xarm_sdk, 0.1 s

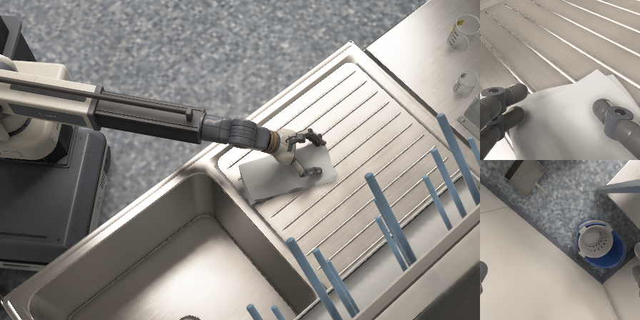R 629 23 1023, 0 0 -100, 0 100 0, 126, tips 0 -75 146, 12 74 147, -12 74 147. L 101 1029 918, -8 82 -57, 99 2 -12, 59, tips 0 38 145, 12 -36 147, -12 -39 146. Camera 808 888 2418, -41 -4 -91, -9 100 0
right.set_servo_cartesian([629.1, 23.1, 1022.9, -179.9, -0.1, 180.0])
right.set_gripper_position(850)
right.move_thumb(0.0, -74.9, 145.6)
right.move_index(11.5, 73.6, 146.7)
right.move_middle(-11.5, 73.6, 146.7)
left.set_servo_cartesian([100.9, 1028.7, 918.2, -167.8, -54.5, 81.0])
left.set_gripper_position(395)
left.move_thumb(0.0, 38.0, 145.4)
left.move_index(11.5, -36.2, 146.9)
left.move_middle(-11.5, -39.2, 146.5)

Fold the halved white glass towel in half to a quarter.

right.set_servo_cartesian([629.0, 23.1, 1022.9, -180.0, 0.0, 180.0])
left.set_servo_cartesian([101.2, 1028.9, 918.0, -167.8, -54.4, 81.2])
left.set_gripper_position(411)
left.move_thumb(0.0, 42.2, 145.4)
left.move_index(11.5, -38.9, 146.9)
left.move_middle(-11.5, -40.5, 146.4)
